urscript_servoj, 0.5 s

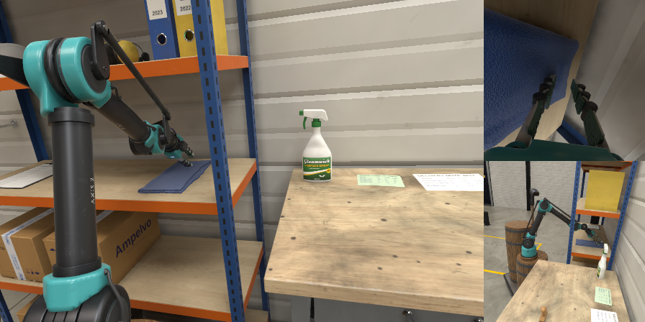R joints -59 22 122 -18 40 -68, 662 616 987, 56 55 -62, 43 44 79, 34. Camera 281 -532 1333, 46 84 -30, 86 -50 -9
servoj([-1.0314, 0.3762, 2.1271, -0.3112, 0.7012, -1.1806])
rq_move(180)

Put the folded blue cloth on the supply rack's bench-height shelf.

servoj([-1.0446, 0.2784, 2.0692, -0.3259, 0.7047, -1.1608])
